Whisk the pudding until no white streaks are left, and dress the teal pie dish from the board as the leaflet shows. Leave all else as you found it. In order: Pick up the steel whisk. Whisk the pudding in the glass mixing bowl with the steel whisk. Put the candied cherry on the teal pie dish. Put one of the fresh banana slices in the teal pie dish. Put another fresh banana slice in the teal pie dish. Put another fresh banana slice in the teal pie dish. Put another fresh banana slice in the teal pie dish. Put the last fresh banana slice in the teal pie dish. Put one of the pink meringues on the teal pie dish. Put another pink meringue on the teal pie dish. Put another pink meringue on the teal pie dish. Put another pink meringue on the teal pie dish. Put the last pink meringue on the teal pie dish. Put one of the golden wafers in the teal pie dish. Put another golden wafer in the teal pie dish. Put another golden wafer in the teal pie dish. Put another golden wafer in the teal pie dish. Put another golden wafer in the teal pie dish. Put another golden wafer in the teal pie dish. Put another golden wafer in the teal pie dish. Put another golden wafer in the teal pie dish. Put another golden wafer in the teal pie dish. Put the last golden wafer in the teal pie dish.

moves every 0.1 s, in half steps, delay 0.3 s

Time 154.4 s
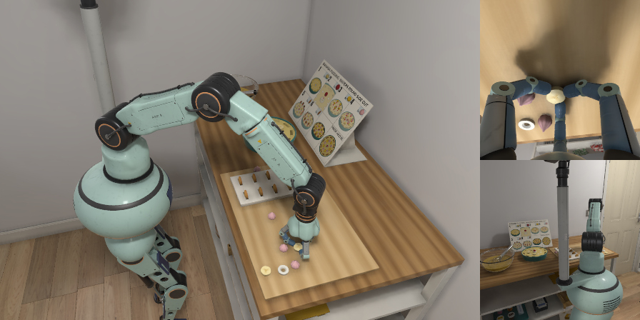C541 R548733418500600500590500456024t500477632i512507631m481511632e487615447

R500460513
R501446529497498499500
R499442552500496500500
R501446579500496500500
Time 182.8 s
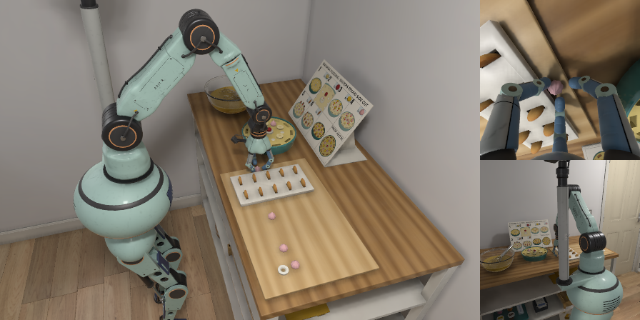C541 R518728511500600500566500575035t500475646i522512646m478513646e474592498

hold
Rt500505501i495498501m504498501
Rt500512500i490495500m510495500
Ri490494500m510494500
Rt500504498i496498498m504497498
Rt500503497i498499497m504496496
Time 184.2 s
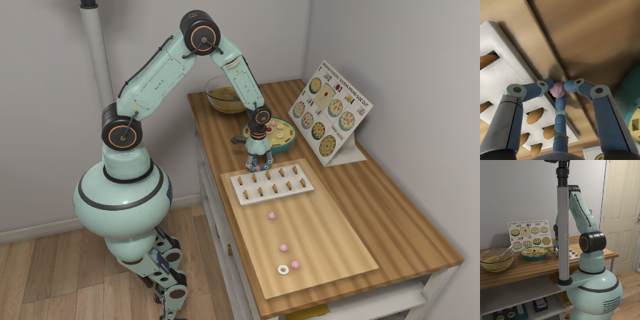C541 R518729511500600499566500575022t500480646i514508645m483511646e474592498

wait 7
R501494502
R501482502
R500464508502502499500t500503499m502496499
R500450519500506500500
R501440544500510500500
R504438568500516500500
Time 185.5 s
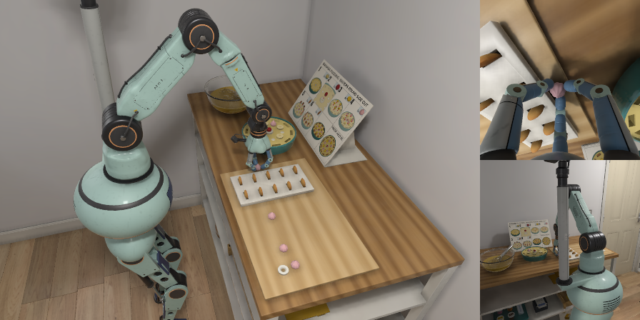C541 R518726511500600500566500575022t500480646i514508645m483511646e473591498

R505448591500522500500
R507460605501524502500
R508474613503526501500
R509484617502526499500m503495498
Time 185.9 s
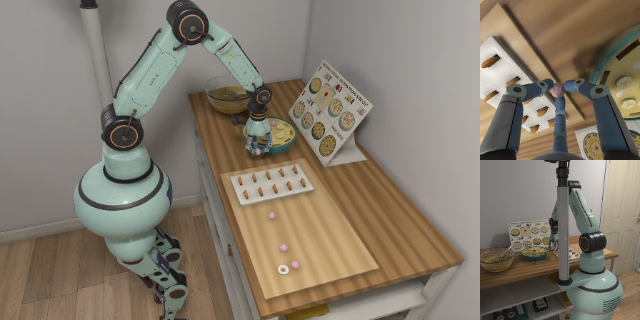C541 R519713523501600500573500568022t500480646i514508645m482511646e466586500

R511494616502526499500m504495498
R512504614503526501500t500504498
R510514608503524501500i499499500
R509522598502522499500
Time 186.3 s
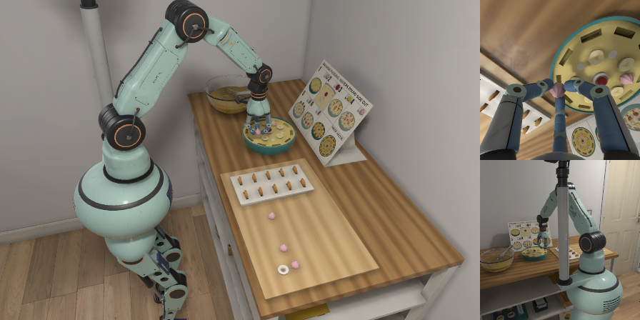C541 R520708548501600499585500552022t500480646i514508645m482511646e464588510

R508524573502516499500
R505518544502510499500
R502510520t500503499i500501500
Ri501501500m503496498
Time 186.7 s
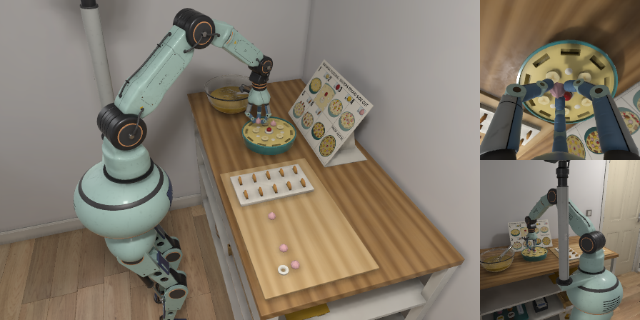C541 R522711570500600500593500536022t500480646i514508645m482511646e467598523

hold
hold
R502510499
R501520502
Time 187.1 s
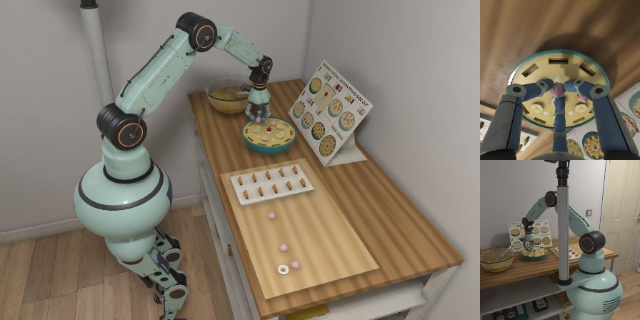C541 R522713574500600500594500533023t500480646i514508645m482511646e468602526

R501528504
R501530504
R501524502
R501514502
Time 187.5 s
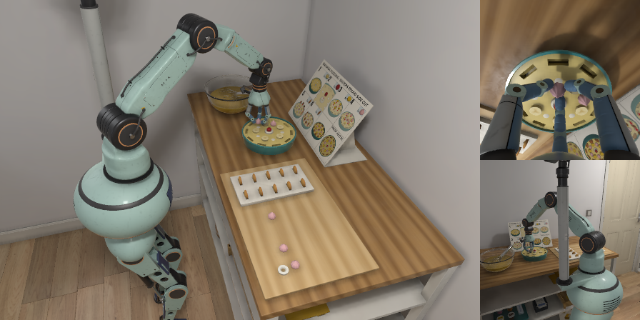C541 R523716574500600500594500534023t500480646i514509645m482511646e469603527

R500506500
hold
hold
hold
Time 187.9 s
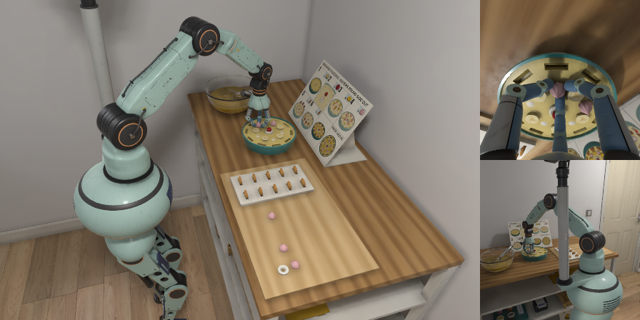C541 R523721575500600500594500534023t500480646i514509645m482511646e470606528

Rt500501500m502498499
Rt500501500m501500500
Rt500498500i502501500m498501500
Rt500496500i504502500m496502500
hold
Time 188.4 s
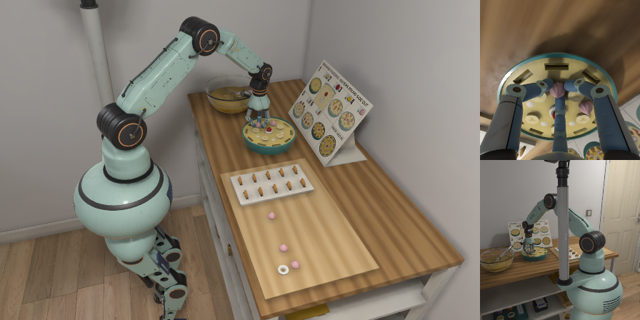C541 R523721575500600500594500534023t500479647i514509645m482511646e470606528

Ri503502501
Ri503502501m499500500
Ri503502501
R500496500i503501501
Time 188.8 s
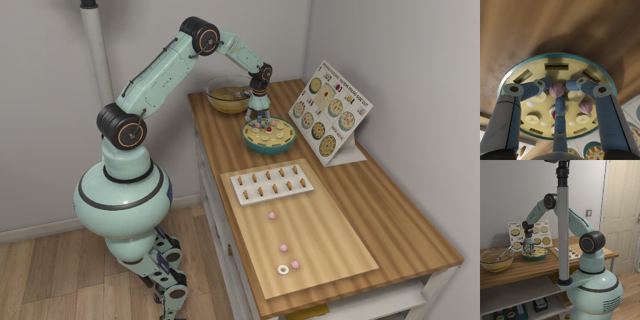C541 R523721575500600500594500534031t500475647i518511645m479513646e470606528

R500488500i502501501
R501476496
R500462487
R502456466498500501500
R501456437
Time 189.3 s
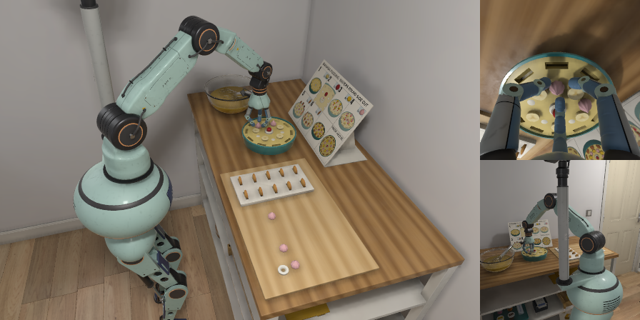C541 R523719575500600500594500534034t500475647i521512646m478513646e470605528

R504466411i501500500
R505480394
R505492388
R504498386
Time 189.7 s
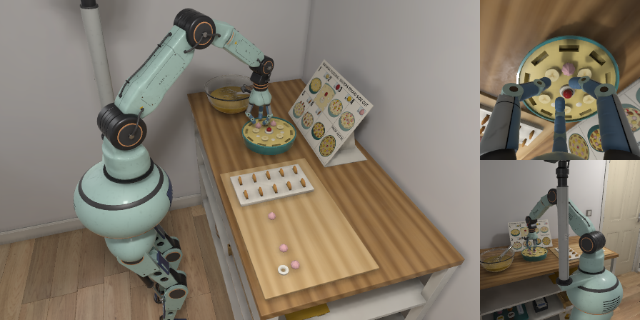C541 R523710565500600500594500534034t500475647i521512647m478513646e468598522

R506502383
R504504384
R504504384498502501500
R506504383
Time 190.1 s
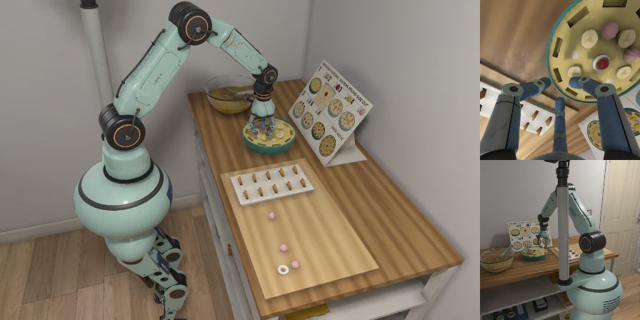C541 R525708540500600500594500534035t500475647i522512647m478513646e466589509

R506504383
R505506381
R504506384
R504506386
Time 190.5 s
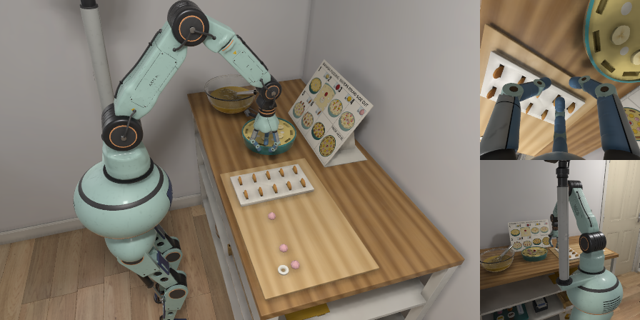C541 R526709514500600500594500533035t500475647i522512647m478513646e466585497

R504506386
R506508383
R506510383
R504514384497502499500
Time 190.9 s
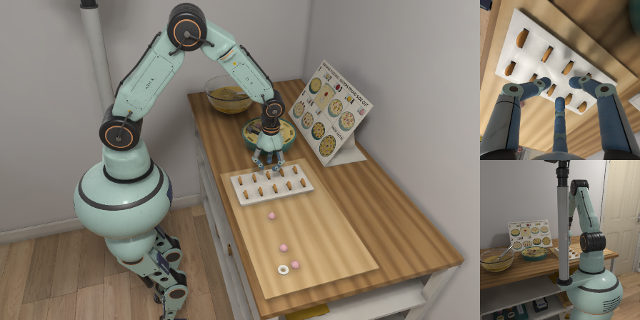C541 R527710488500600501594500533035t500475647i522512647m478513646e467584486

R504524392
R505534402
R505534421
R502528447
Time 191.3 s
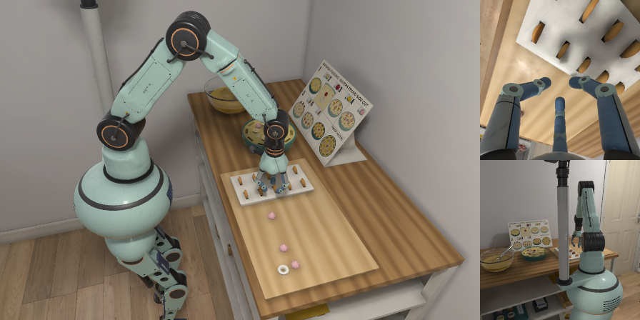C541 R529713463500600501595500532035t500475647i522512647m478513646e470586474

R500518473
R500508492
hold
hold
